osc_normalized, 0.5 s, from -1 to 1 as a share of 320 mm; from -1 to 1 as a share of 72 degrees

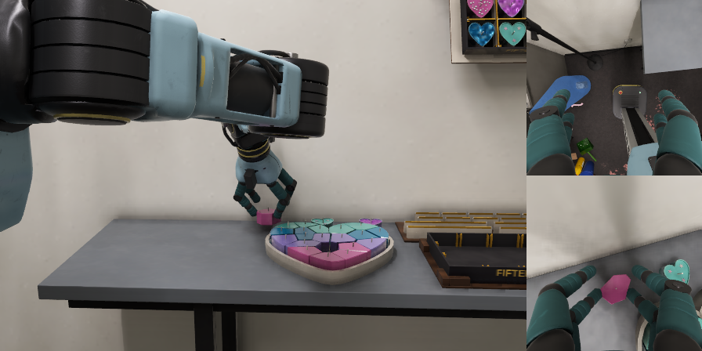R 700 -262 900, 49 -8 -87, -17 -99 0, 46, tips 19 -31 131, 19 31 131, -19 25 131, -19 -25 131. L 323 200 1214, 20 0 -98, 0 -100 0, 112, tips 19 66 131, 19 -66 131, -19 -66 131, -19 66 131. Base. Camera -357 -456 1197, 96 18 -22, 19 -98 -1

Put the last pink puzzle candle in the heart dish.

[-0.103, -0.093, 0.092, 0.000, -0.001, -0.305, 0.18, 0.000, 0.000, 0.000, 0.000, 0.000, 0.000, 0.000, 0.000, 0.000, 0.000, 0.000, 0.000, 0.000, 0.000, 0.000, 0.000, 0.000, 0.000, -1.00, 0.000, 0.000, 0.000, 0.000, 0.000, 0.000, 0.000, 0.000, 0.000, 0.000, 0.000, 0.000, 0.000, 0.000, 0.000]
